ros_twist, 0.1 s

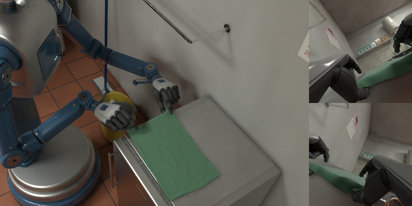R 582 -88 864, 80 -23 -56, 45 -38 81, 38, tips 21 25 177, 21 107 178, 9 61 106, -14 57 94, -30 56 85. L 731 56 860, 44 -71 -55, -39 40 -83, 37, tips 22 -26 176, 21 -108 178, 9 -62 105, -14 -57 94, -30 -55 85. Camera 846 -1044 2176, -11 65 -75, 98 22 4

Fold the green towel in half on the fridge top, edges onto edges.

right_twist: {linear: {x: -0.020, y: 0.002, z: 0.025}, angular: {x: 0.00, y: 0.00, z: 0.00}}
right_gripper: {position: 0.037}
right_thumb: {thumb_x: 0.000, thumb_y: 0.000, thumb_z: 0.000}
right_index: {index_x: 0.000, index_y: 0.000, index_z: 0.000}
right_middle: {middle_x: 0.000, middle_y: 0.000, middle_z: 0.000}
right_ring: {ring_x: 0.000, ring_y: 0.000, ring_z: 0.000}
right_little: {little_x: 0.000, little_y: 0.000, little_z: 0.000}
left_twist: {linear: {x: -0.005, y: 0.011, z: 0.036}, angular: {x: 0.00, y: 0.00, z: 0.00}}
left_gripper: {position: 0.038}
left_thumb: {thumb_x: 0.000, thumb_y: 0.000, thumb_z: 0.000}
left_index: {index_x: 0.000, index_y: 0.000, index_z: 0.000}
left_middle: {middle_x: 0.000, middle_y: 0.000, middle_z: 0.000}
left_ring: {ring_x: 0.000, ring_y: 0.000, ring_z: 0.000}
left_little: {little_x: 0.000, little_y: 0.000, little_z: 0.000}
